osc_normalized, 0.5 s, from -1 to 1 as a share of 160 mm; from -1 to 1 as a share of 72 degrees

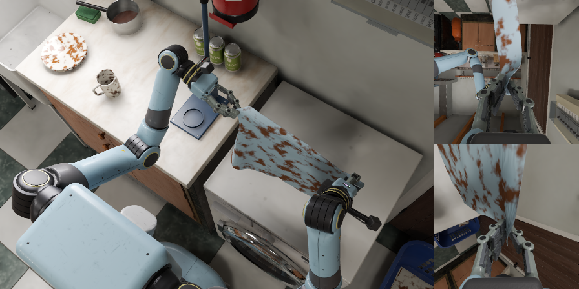R 519 -404 425, 74 -9 -67, 67 0 74, 2. L 519 -46 428, -3 -94 -34, 100 -3 1, 3. Camera 66 -386 1432, 31 30 -90, 58 -81 -7

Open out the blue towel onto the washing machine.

[-0.001, 0.003, -0.277, 0.000, 0.000, 0.000, 1.00, 0.001, -0.002, -0.276, 0.001, 0.005, 0.001, 0.89]
